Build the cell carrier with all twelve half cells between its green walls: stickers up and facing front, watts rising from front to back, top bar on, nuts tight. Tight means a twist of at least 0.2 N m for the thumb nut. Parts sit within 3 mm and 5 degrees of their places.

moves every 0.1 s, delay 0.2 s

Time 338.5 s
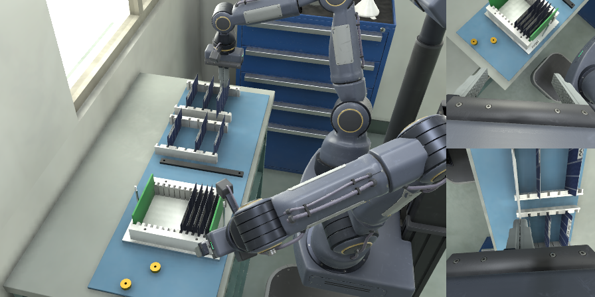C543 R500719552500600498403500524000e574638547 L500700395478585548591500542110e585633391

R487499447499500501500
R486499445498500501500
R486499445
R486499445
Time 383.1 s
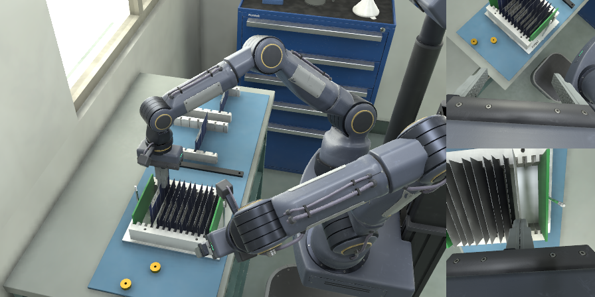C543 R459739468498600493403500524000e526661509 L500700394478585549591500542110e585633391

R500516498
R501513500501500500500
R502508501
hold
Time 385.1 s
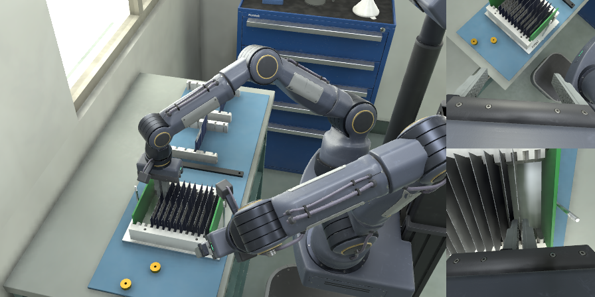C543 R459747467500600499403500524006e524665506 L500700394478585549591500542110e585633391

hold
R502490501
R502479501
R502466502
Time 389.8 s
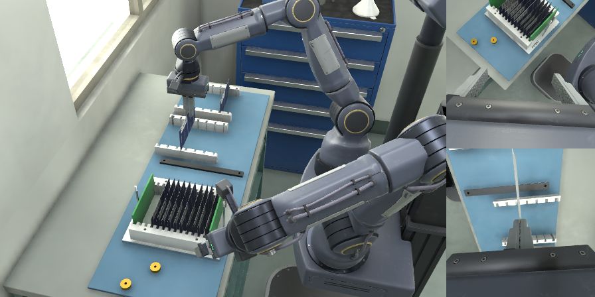C543 R474719517500600497403500524000e548645535 L500700394478585548591500542110e585633391

R483500450498500501500
R483500450498500501500
R483500450498500501500
R483501451498500501500
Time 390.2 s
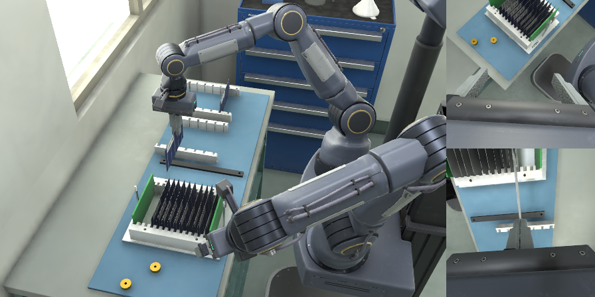C543 R466719495499600495403500524000e537650524 L500700394478585548591500542110e585633391

R483505451
R487516461499500501500
R490525470
R495524485
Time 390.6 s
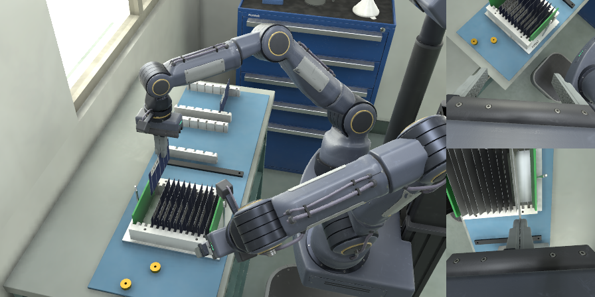C543 R458721474499600493403500524000e528659511 L500700394478585548591500542110e585633391

R499519495499500500500
R501510501
hold
hold
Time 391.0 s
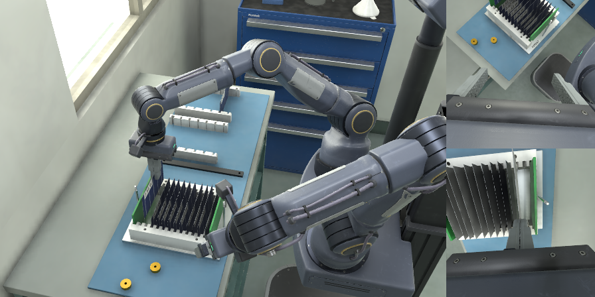C543 R455731468499600493403500524000e525663508 L500700394478585549591500542110e585633391

hold
R501503500
R501506500
R501507501
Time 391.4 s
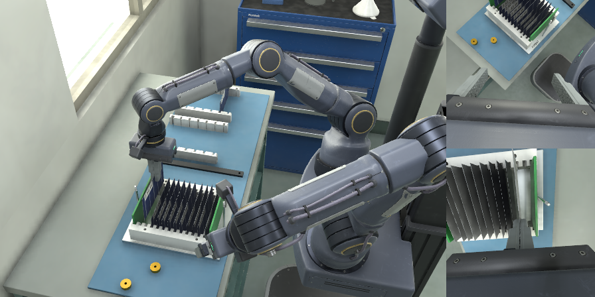C543 R455732468498600492403500524000e525663508 L500700394478585549591500542110e585633391

R501507501
R502507502
R502507503
R501508502501500501500
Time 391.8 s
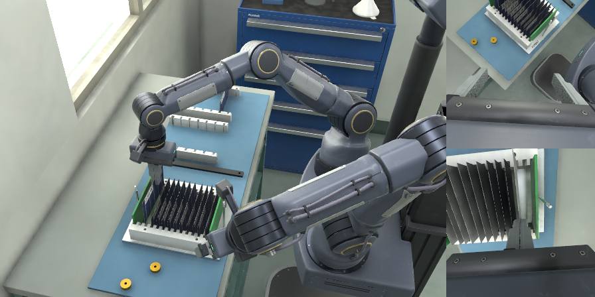C543 R455735468499600492403500524000e525664509 L500700394478585549591500542110e585633391

R501510500502500500500
R501514498505500499500
R500516497506500499500
R501517498
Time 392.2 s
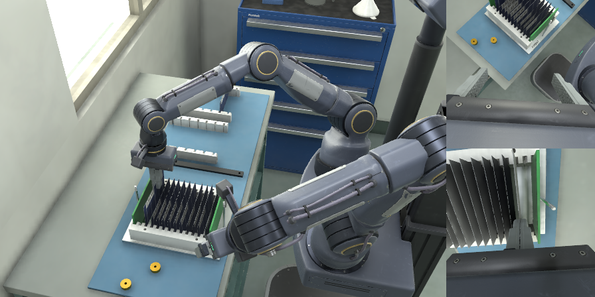C543 R455740468499600496403500524000e524665507 L500700394478585549591500542110e585633391

R501514500501500500500
R501507501
R501502501
hold
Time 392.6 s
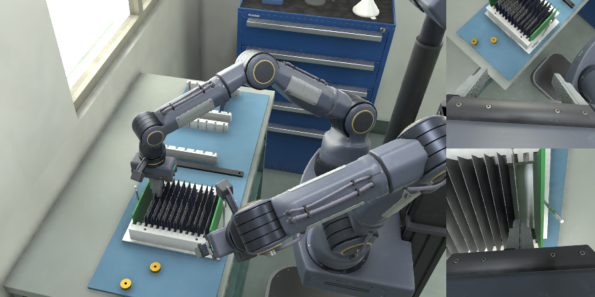C543 R455746467500600499403500524000e522668504 L500700394478585549591500542110e585633391

hold
R501499501500500500510
R501499501500500500508
hold
hold
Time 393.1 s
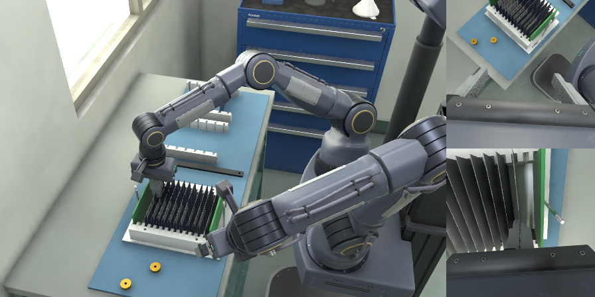C543 R455746467500600499403500524000e522668504 L500700394478585549591500542110e585633391

hold
hold
hold
hold
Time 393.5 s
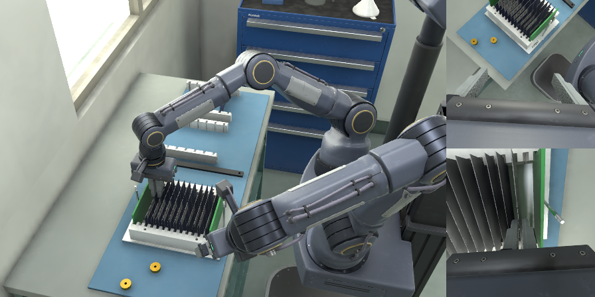C543 R455746467500600499403500524006e522668504 L500700394478585549591500542110e585633391

R502491501
R502480501
R501466501
R503458504500500500514
